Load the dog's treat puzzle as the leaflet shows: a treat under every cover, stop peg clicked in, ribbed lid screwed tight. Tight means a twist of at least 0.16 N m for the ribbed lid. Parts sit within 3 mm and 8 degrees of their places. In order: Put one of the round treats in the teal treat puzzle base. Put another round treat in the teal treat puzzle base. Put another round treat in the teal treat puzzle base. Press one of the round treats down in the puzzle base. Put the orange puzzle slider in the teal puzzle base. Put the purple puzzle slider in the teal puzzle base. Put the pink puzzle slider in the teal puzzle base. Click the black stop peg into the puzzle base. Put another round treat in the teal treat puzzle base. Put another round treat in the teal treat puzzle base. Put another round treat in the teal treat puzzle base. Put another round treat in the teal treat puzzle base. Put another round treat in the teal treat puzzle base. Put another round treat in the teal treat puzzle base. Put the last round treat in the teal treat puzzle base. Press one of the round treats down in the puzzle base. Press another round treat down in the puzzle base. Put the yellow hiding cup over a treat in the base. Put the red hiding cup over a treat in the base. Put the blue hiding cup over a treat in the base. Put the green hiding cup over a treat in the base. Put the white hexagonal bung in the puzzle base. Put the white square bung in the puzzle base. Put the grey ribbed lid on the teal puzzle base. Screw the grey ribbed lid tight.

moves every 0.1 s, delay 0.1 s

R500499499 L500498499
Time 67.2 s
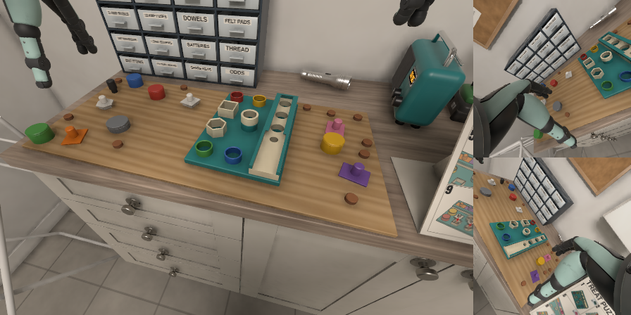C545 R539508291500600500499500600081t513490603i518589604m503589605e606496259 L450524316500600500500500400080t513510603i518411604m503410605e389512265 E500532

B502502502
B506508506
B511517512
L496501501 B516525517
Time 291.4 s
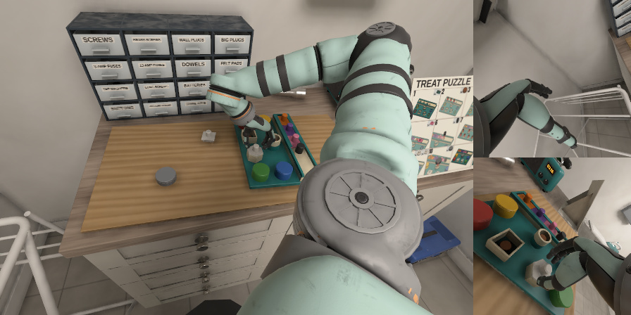C545 R523599365500600499599500515036t512515605i520563605m505563606e563527344 L384528258500600500578500437080t513510603i518411604m503410605e395510173 E448542

R471489521500496500500
R465495519501495500500
R462500517501496500500
R463503516501496501500
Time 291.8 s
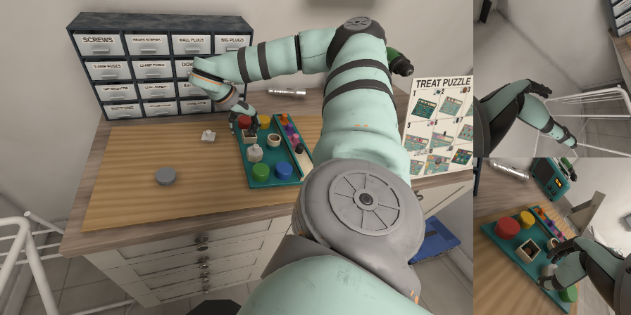C545 R509596375501600499598499521036t512515605i520563605m505563605e549528348 L384528258500600500578500437080t513510603i518411604m503410605e395510173 E448542

R464506517501496501500
R466509518501495501500
R469512517501495501500
R474515514501496501500
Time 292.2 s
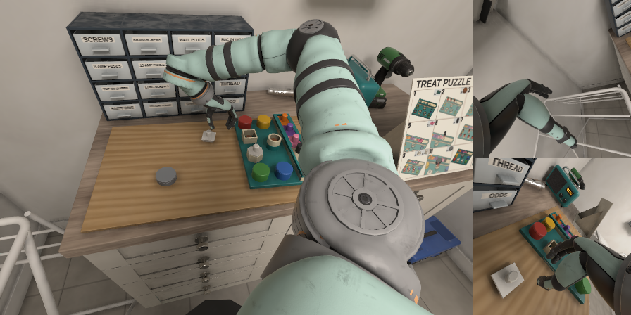C545 R493600383500600499596500527036t512515605i520563605m505563605e533532351 L384528257500600500578500437080t513510603i518411604m503410605e395510173 E448542

R484513509501497500500
R494510504
R499505500501499501500
hold
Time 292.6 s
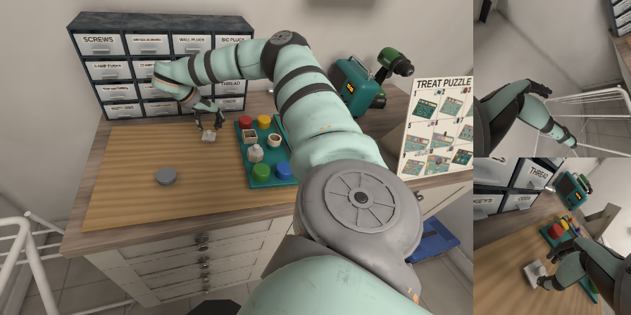C545 R487606387501600499595500530036t512515605i520563605m505563605e528535351 L384528257500600500578500437080t513510603i518411604m503410605e396510173 E448542

hold
hold
R500509500t500504500i500497500m500497500
R500517500t500509500i500491500m500491500
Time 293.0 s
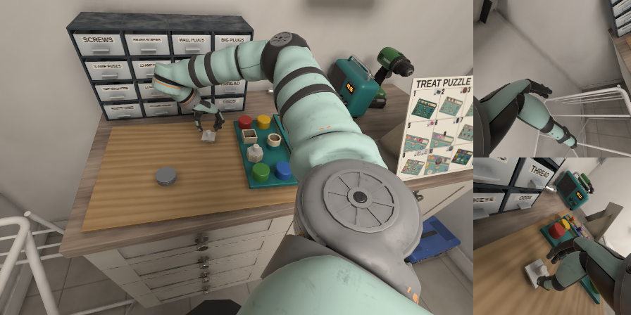C545 R487606387500600500595500530036t512515605i520563605m505563605e528537351 L384528257500600500578500437080t513510603i518411604m503410605e395510173 E448542

R500511500t500513500i500488500m500488500
Rt500512500i500488500m500488500
R501498499t500503499i499498499m500498499
R501497498t501508498i499497499m500496498
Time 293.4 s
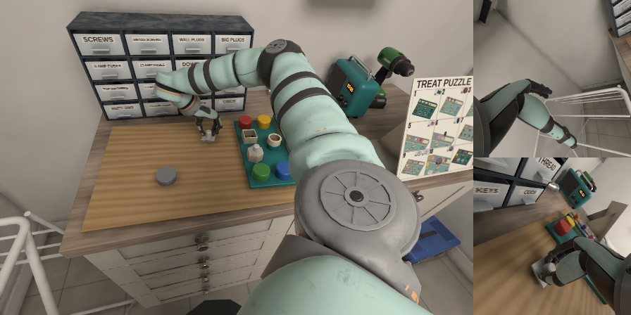C545 R487611387500600500595500530013t513526605i521551606m505552606e527539351 L384528257500600500578500437080t513510603i518411604m503410605e396510173 E448542

R503493498501499500500t501513495i499495498m500494496
R507487499501497500500t501515495i499493498m499492497
R516481498500496500500t501511496i499494498
R526477497499495500500t500509497i499496498
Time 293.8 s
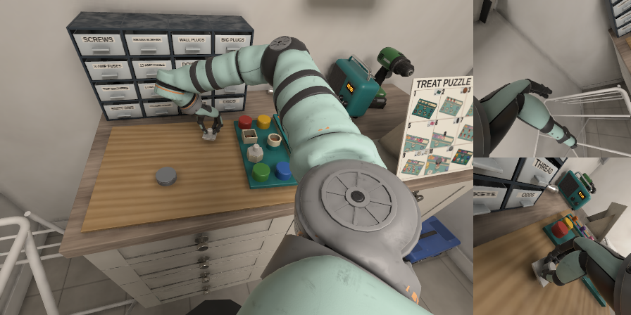C545 R489607387500600501594500533010t513529604i520550605m505553605e532535351 L384528257500600500578500437080t513510603i518411604m503410605e396510173 E448542

R533478497500494500500t500510497i499495498m500492497
R536481497500494500500t501512496
R537485497499495500500t501514496i499495499m500492497
R537489497499495499500
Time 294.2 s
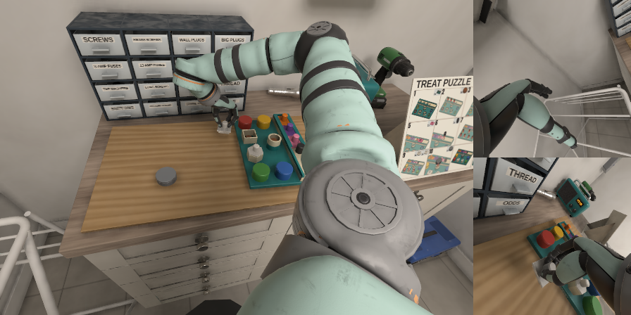C545 R504599386499600500591501542010t513528604i520549604m505552605e549528349 L384528257500600500578500437080t513510603i518411604m503410605e395510173 E448542

R536495497500494499500
R533500497500495500500
R522504497500497500500
R510506497500498499500
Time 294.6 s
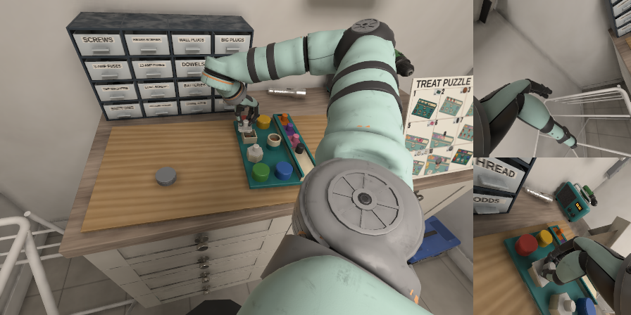C545 R518598385499600500587500549010t513529604i520550605m505552605e562527344 L384528258500600500578500437080t513510603i518411604m503410605e395510173 E448542

R503503498t500510496m500492497
R501500499t499508497i499496498m500493497
hold
Rm501494498
